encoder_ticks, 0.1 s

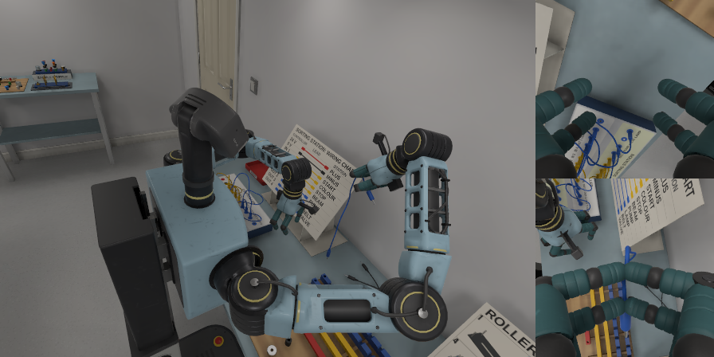R joints 95 39 -52 90 110 -99 70, 475 -99 436, 9 56 -82, 99 -17 0, 0, tips 19 -5 109, 19 6 109, -19 6 108, -19 -7 108. L joints 85 28 -77 119 91 -101 116, 355 41 201, 0 0 -100, -90 -43 0, 56, tips 19 36 119, 19 -36 119, -19 -36 119, -19 37 119. Torso joints 690. Base. Camera -90 -475 862, 46 68 -58, 86 -50 9
3131,2490,1461,3070,3297,918,2849,0,19,-5,109,19,6,109,-19,6,108,-19,-7,108,3019,2362,1168,3397,3085,897,3367,56,19,36,119,19,-36,119,-19,-36,119,-19,37,119,690,0,0,2048

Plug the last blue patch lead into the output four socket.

3130,2490,1461,3069,3296,918,2847,0,19,2,104,19,-4,101,-19,-2,102,-19,2,102,3019,2361,1167,3395,3085,897,3366,57,19,36,119,19,-37,119,-19,-37,119,-19,37,119,690,-30,-38,2124
